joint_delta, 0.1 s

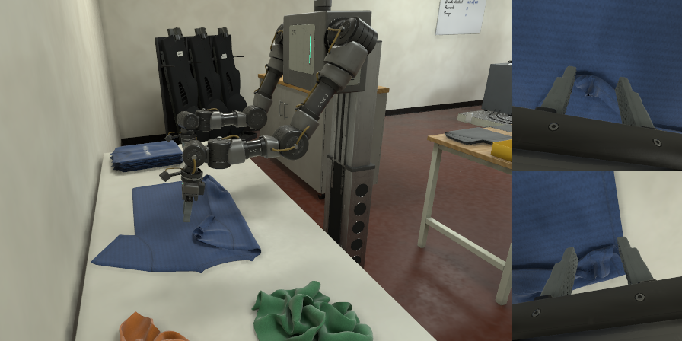R joints 22 -2 2 77 -19 -98 17, 555 -232 886, 3 0 -100, 1 -100 0, 50. L joints 30 0 -5 64 -6 -82 3, 639 228 891, 21 1 -98, -11 -99 -3, 50. Torso joints 929. Base. Camera 746 1288 1446, -29 -88 -36, -95 32 -2

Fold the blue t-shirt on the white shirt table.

R489505491559499524506500 L472505498581492494495500 B500500500
